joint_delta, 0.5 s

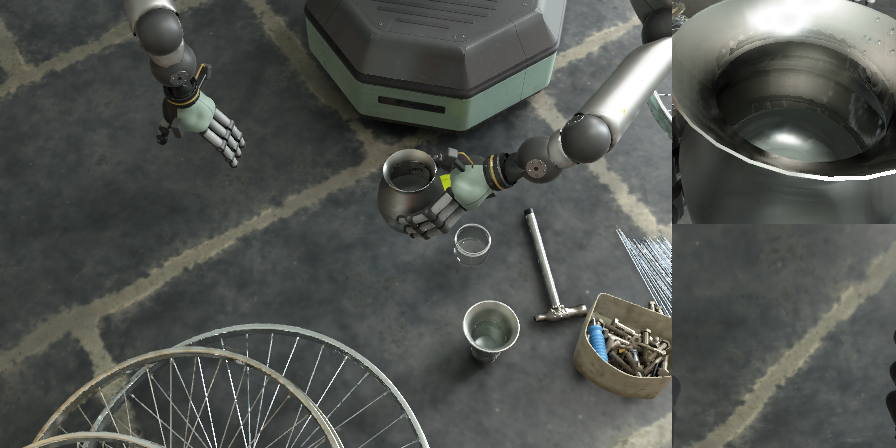R joints 86 55 -102 94 -75 -3 38, 520 -354 226, 0 0 -100, 0 100 0, 126, tips 0 -75 145, 23 74 147, 0 74 147, -23 74 147. L joints 38 39 -41 88 -60 8 123, 577 65 270, 16 -84 -52, -98 -17 -3, 111, tips 0 68 144, 23 -55 147, 0 -61 147, -23 -58 147. Torso joints 119. Camera 1377 206 1587, -47 -17 -86, -25 97 -6

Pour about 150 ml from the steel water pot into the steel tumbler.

L473441459581517455539485t500467502i500515501m500516501r500517501
